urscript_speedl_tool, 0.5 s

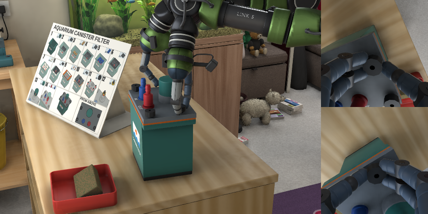R -4 464 1232, 11 99 -8, 97 -13 -20, 14, tips 0 -16 144, 12 15 146, -12 16 146. L 39 464 1060, -1 99 13, -25 12 -96, 15, tips 0 17 145, 12 -17 146, -12 -15 146. Base. Camera 672, -1 40 92, 100 2 0

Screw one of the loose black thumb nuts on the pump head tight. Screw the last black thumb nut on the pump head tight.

speedl(in_tool([0.002, 0.004, -0.002, 0.11, -0.23, 1.77]), a=5) # right
rq_move(255) # right
set_thumb([0.000, 0.007, -0.004]) # right
set_index([0.000, -0.006, -0.002]) # right
set_middle([0.000, -0.004, 0.000]) # right
speedl(in_tool([-0.004, 0.000, 0.001, 0.09, 0.21, 1.77]), a=5) # left
rq_move(254) # left
set_thumb([0.000, -0.014, -0.007]) # left
set_index([0.000, 0.014, -0.004]) # left
set_middle([0.000, 0.011, -0.004]) # left
set_base([0.000, 0.000, 0.000])
